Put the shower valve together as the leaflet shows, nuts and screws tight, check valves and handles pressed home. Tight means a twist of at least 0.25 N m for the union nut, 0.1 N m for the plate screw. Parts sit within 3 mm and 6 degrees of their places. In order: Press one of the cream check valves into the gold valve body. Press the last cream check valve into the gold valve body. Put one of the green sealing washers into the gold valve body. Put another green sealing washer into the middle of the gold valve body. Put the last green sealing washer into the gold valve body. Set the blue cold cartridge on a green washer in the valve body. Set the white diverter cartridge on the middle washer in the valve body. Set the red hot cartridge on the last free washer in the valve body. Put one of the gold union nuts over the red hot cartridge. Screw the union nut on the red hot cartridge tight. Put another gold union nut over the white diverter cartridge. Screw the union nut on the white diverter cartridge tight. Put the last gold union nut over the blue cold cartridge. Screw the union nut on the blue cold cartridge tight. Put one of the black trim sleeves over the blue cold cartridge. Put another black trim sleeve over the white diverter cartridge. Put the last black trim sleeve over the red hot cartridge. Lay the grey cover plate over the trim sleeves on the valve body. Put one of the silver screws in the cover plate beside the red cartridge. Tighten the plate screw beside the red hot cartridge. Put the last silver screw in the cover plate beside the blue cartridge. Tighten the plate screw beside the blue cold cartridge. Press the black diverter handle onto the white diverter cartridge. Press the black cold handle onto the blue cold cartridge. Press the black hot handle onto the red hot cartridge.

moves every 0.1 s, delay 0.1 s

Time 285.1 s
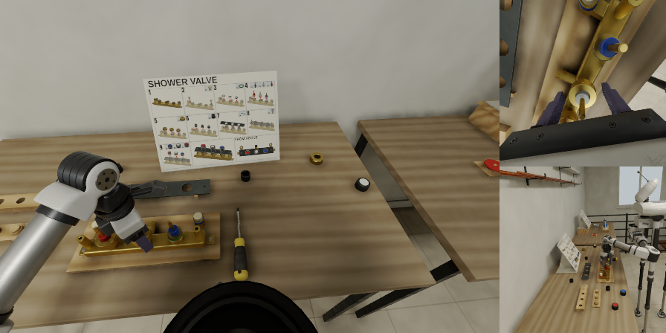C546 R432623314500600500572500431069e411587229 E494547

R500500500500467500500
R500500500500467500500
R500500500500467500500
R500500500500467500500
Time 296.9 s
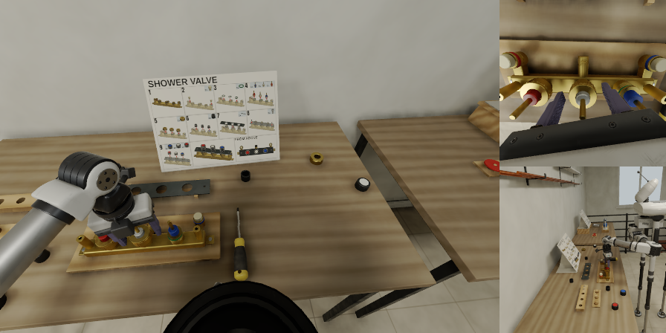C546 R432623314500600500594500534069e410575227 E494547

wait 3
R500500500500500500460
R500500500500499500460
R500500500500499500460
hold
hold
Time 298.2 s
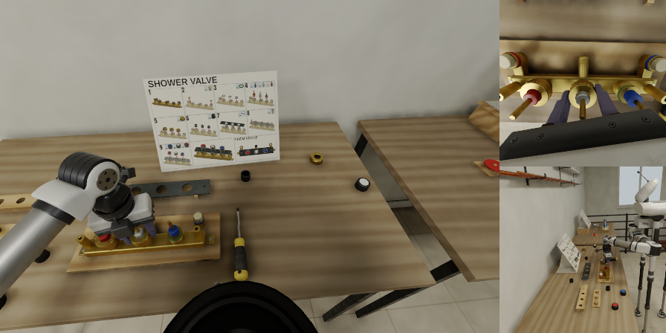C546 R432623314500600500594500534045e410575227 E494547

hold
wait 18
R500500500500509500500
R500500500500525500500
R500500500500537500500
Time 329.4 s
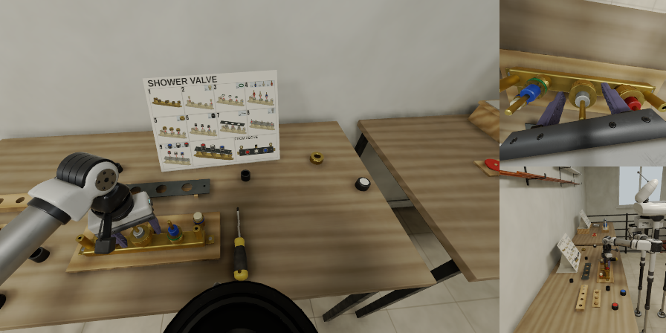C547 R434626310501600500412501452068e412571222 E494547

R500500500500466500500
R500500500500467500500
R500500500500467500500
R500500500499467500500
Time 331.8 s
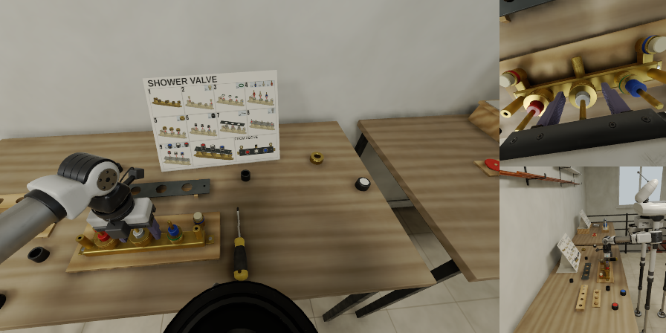C547 R434626310500600500599500515068e415555223 E494547

R500500500500486500500
hold
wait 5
R500500499500500500460
R500500499500500500460
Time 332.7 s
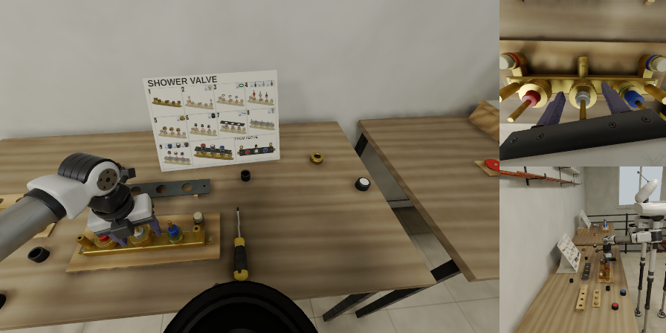C547 R434626310500600500595500533068e415553223 E494547

R500500500500500500460
hold
R500500500500500500460
R500500500500500500460
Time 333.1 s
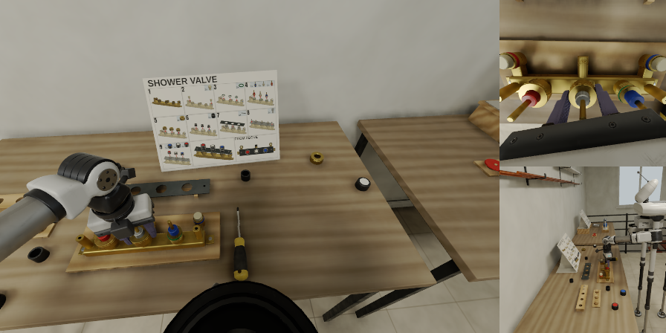C547 R434626310500600500595500533045e415553223 E494547

R500500500500500500490
R500500500500500500490
R500500500500500500490
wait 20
R500500500500503500500
R500500500500510500500
R500500500500515500500
R500500500500516500500
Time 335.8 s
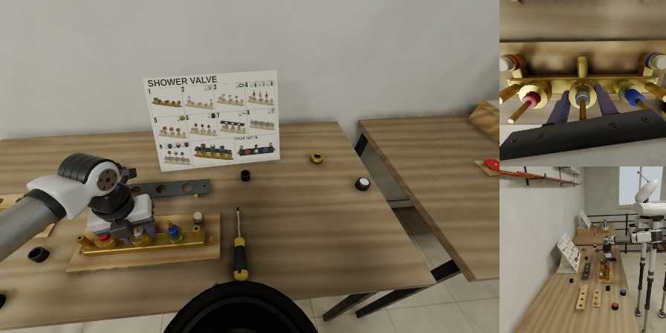C547 R434626310500600500596500527045e415554223 E494547

R500500500500516500500
R500500500500517500500
R500500500500517500500
R500500500500517500500
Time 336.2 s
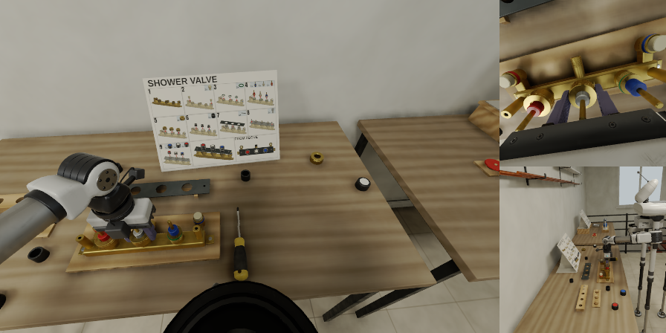C547 R434626310500600500600500505045e415555223 E494547

R500500500500517500500
R500500500500517500500
R500500500500516500500
R500500500500516500500
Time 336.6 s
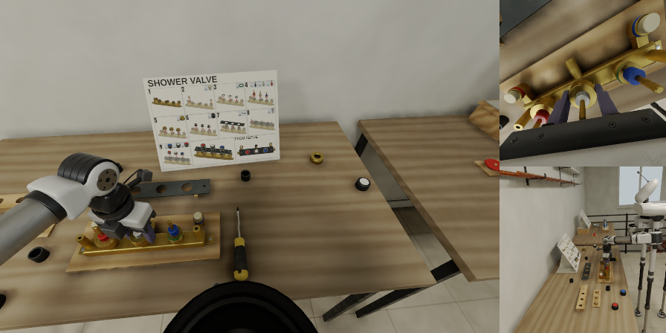C547 R434626310500600500599500484045e414557223 E494547

R500500500500516500500
R500500500500517500500
R500500500500517500500
R500500500500517500500
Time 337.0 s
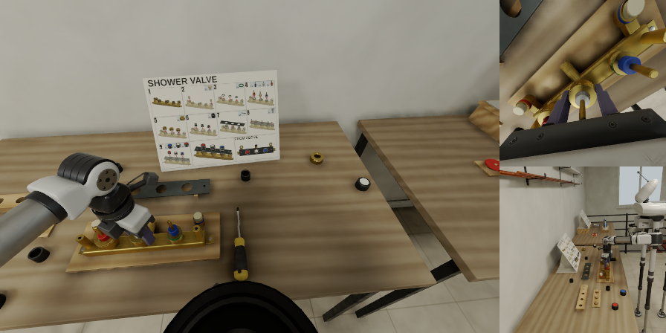C547 R434626310500600500591500459045e414558222 E494547

R500500500500516500500
R500500500500516500500
R500500500500513500500
hold
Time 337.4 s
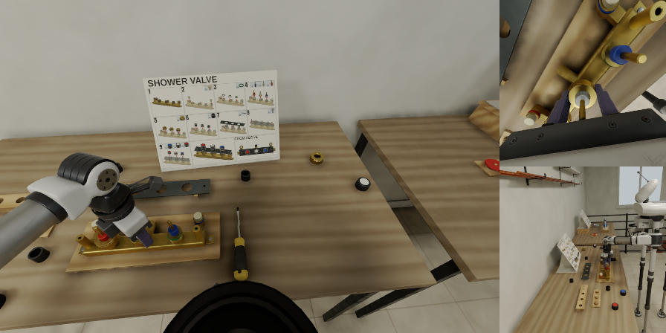C547 R434626310500600500580500440045e414559222 E494547

R500500500500502500500
hold
hold
R500500500500509500500
R500500500500525500500
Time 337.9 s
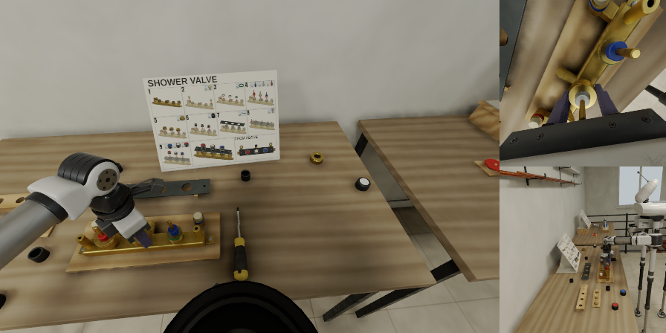C547 R434626310500600500576500435045e414560223 E494547

R500500500501538500500
R500500500501543500500
R500500500501544500500
R500500500500544500500
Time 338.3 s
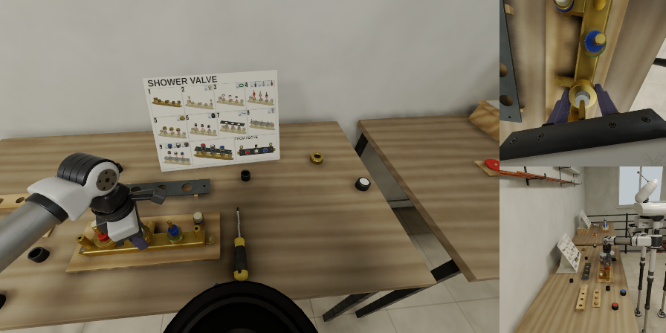C547 R434626310500600500540500409045e413562222 E494547

R500500500501543500500
R500500500501543500500
R500500500501543500500
R500500500501543500500
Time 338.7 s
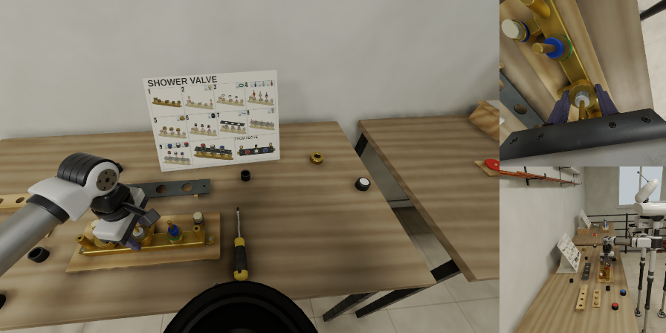C547 R434626310500600500489500401045e413565222 E494547

R500500500501544499500
R500500500500544499500
R500500500500543499500
R500500500501543500500
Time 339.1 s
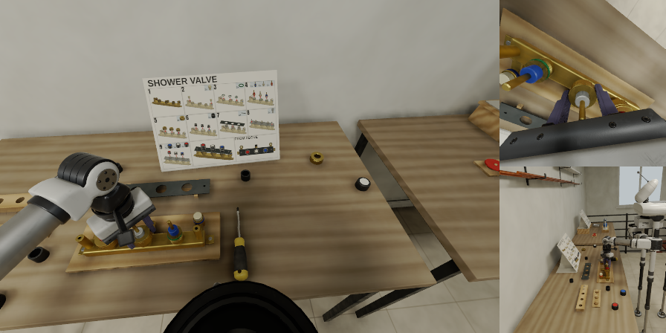C547 R434626310500600500428500430045e412568223 E494547

R500500500501543500500
R500500500501535499500
R500500500500519499500
hold
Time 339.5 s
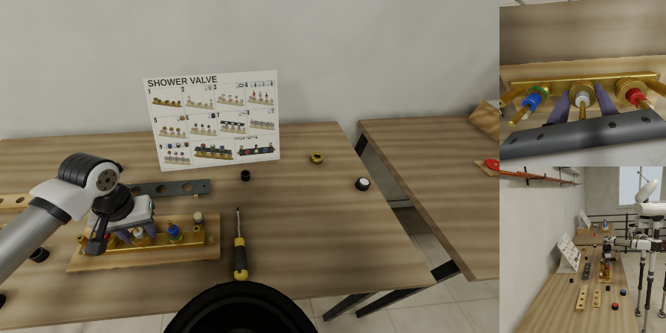C547 R434627310500600500402500479045e412570223 E494547

hold
R500500500500500500523
hold
hold
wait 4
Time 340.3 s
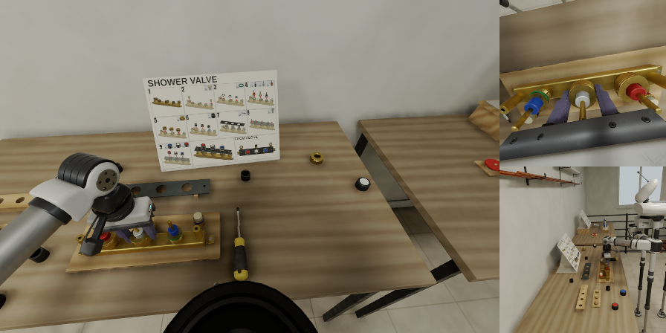C547 R434627310500600500401500485045e412571223 E494547

hold
hold
hold
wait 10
R500500500500493500500
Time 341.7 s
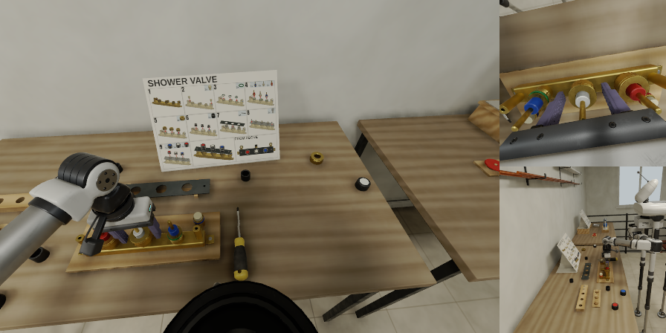C547 R434627310500600500401500485068e412571223 E494547

R500500500500481500500
R500500500500471500500
R500500500500467500500
R500500500500467500500
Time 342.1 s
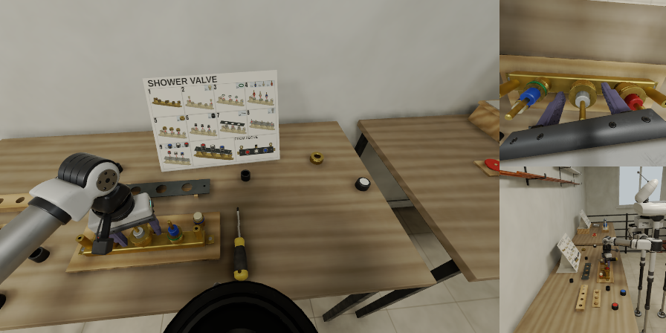C547 R434627310500600500409500458068e412570223 E494547

R500500499500467500500
R500500499500467500500
R500500500500466500500
R500500501500466500500
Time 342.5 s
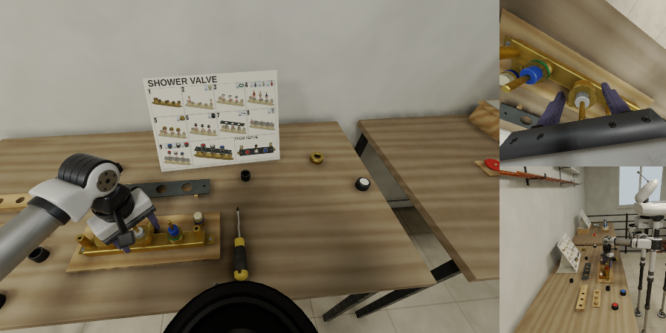C547 R434627310500600500434500425068e413567222 E494547

R500500501500467500500
R500500500499467500500
R500500500499467499500
R500500500500467500500
